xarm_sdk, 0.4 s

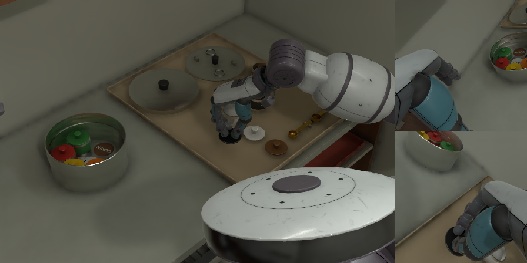R 516 -489 81, 0 0 -100, 100 8 0, 5, tips 22 44 153, 30 68 154, 5 70 155. L 806 7 264, 0 0 -100, -71 70 0, 119, tips 21 14 152, 30 -130 154, 6 -130 154. Base. Camera 23 497 1047, 38 -64 -66, -86 -51 0
right.set_servo_cartesian([516.2, -488.9, 81.0, 180.0, 0.0, 94.5])
right.set_gripper_position(35)
right.move_thumb(22.1, 43.6, 153.1)
right.move_index(29.6, 68.3, 154.0)
right.move_middle(5.3, 69.7, 154.7)
left.set_servo_cartesian([806.0, 6.6, 264.0, 179.8, 0.2, -134.8])
left.set_gripper_position(850)
left.move_thumb(21.4, 13.5, 151.9)
left.move_index(29.9, -129.6, 153.6)
left.move_middle(5.8, -130.1, 154.5)
base.move(0.0, 0.0, 0.0)

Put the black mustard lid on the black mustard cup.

right.set_servo_cartesian([525.2, -564.7, 90.7, 180.0, -0.1, 90.9])
right.set_gripper_position(0)
right.move_thumb(21.1, 54.6, 149.1)
right.move_index(29.2, 63.6, 152.3)
right.move_middle(6.2, 65.1, 153.0)
left.set_servo_cartesian([806.0, 6.2, 264.0, 179.8, 0.2, -134.7])
base.move(0.0, -0.1, 0.0)
